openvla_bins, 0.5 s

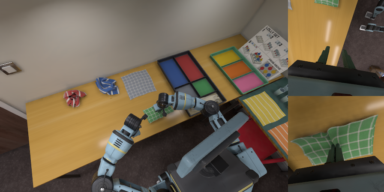R 122 119 1196, -5 46 89, -91 35 -23, 2. L -70 213 938, -7 39 92, 40 85 -33, 40. Base. Camera 1943, 4 -46 -89

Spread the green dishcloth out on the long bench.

128 121 115 128 128 128 13 128 128 128 128 128 128 94 128 128 128
